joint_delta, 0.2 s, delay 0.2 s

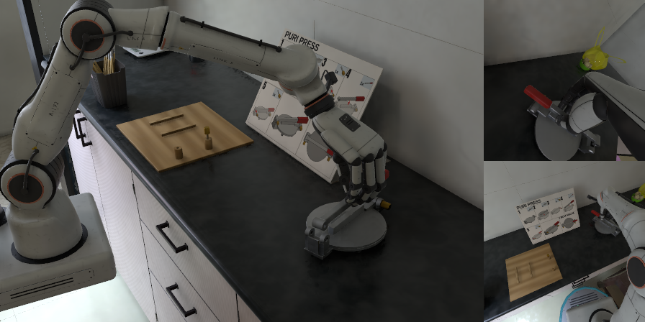R joints 17 24 88 -49 51 49, 700 -277 91, 0 -1 -100, 53 -85 1, 11, tips 21 48 177, 29 81 178, 6 79 178, -18 77 172, -40 77 155. Torso joints 425. Base. Camera 107 -1233 798, 29 82 -49, 93 -36 -6

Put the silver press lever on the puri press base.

R499500502497497506489t498515495i500493497m500494497r501498499l500501500 B500500500
